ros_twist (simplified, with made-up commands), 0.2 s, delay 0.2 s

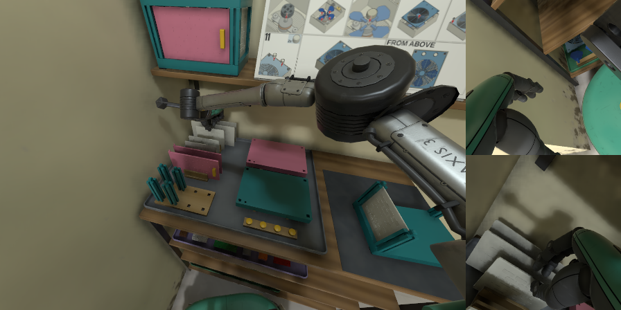R 678 17 927, 24 -9 -97, 91 -33 26, 12, tips 15 33 124, 24 60 126, 7 60 125, -10 40 66, -21 39 59. L 68 249 468, 4 6 -100, -99 10 -3, 96, tips 15 12 123, 21 -106 124, 4 -106 125, -13 -107 122, -28 -104 102. Base. Head -6 36. Camera 150 -9 1279, 71 -9 -70, -10 -99 2

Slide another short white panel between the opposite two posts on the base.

right_twist: {linear: {x: 0.001, y: 0.000, z: -0.025}, angular: {x: 0.00, y: 0.00, z: 0.00}}
right_gripper: {position: 0.012}
right_thumb: {thumb_x: 0.000, thumb_y: 0.000, thumb_z: 0.000}
right_index: {index_x: 0.000, index_y: 0.000, index_z: 0.000}
right_middle: {middle_x: 0.000, middle_y: 0.000, middle_z: 0.000}
right_ring: {ring_x: 0.000, ring_y: 0.000, ring_z: 0.000}
right_little: {little_x: 0.000, little_y: 0.000, little_z: 0.000}
left_twist: {linear: {x: 0.000, y: 0.000, z: 0.000}, angular: {x: 0.00, y: 0.00, z: 0.00}}
left_gripper: {position: 0.096}
left_thumb: {thumb_x: 0.000, thumb_y: 0.000, thumb_z: 0.000}
left_index: {index_x: 0.000, index_y: 0.000, index_z: 0.000}
left_middle: {middle_x: 0.000, middle_y: 0.000, middle_z: 0.000}
left_ring: {ring_x: 0.000, ring_y: 0.000, ring_z: 0.000}
left_little: {little_x: 0.000, little_y: 0.000, little_z: 0.000}
cmd_vel: {linear: {x: 0.000, y: 0.000}, angular: {z: 0.00}}
head: {pan: 0.00, tilt: 0.00}
